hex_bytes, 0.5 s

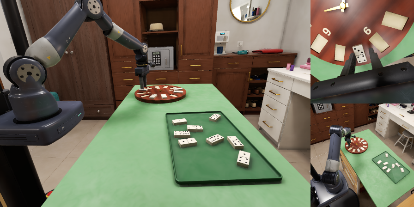R -85 262 1021, 1 100 1, -35 1 -94, 35. Base. Camera 316, -1 35 94, 100 4 0

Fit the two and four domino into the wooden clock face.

BA7BC67788037F87659FA800800800
